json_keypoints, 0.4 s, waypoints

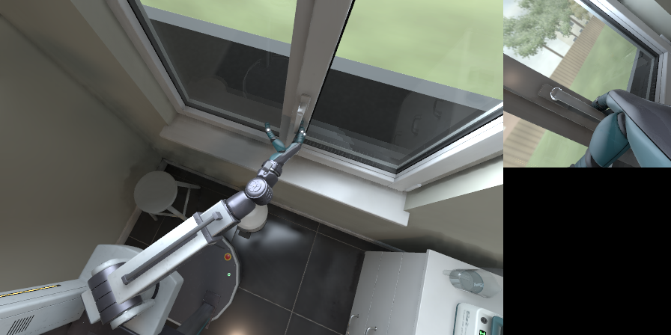R 711 -308 1294, 86 50 10, 50 -85 -17, 93, tips 15 -10 122, 21 101 120, 4 105 123, -13 109 118, -28 102 98. Camera 341 -380 1965, 28 17 -95, 38 -93 -5
{"arm": {"points": [607.7, -367.4, 1282.1, 682.8, -260.1, 1303.2, 739.9, -355.8, 1284.0], "thumb": [15.0, -9.9, 122.0], "index": [20.7, 100.9, 119.5], "middle": [4.4, 105.2, 123.3], "ring": [-12.5, 108.6, 118.1], "little": [-27.9, 101.7, 98.2]}}

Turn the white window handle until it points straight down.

{"arm": {"points": [617.6, -380.5, 1281.1, 690.4, -272.4, 1305.4, 749.3, -365.7, 1283.1], "thumb": [14.8, -9.7, 122.0], "index": [20.7, 89.7, 121.7], "middle": [4.4, 105.4, 123.3], "ring": [-15.5, 79.4, 124.2], "little": [-24.9, 99.2, 99.7]}}
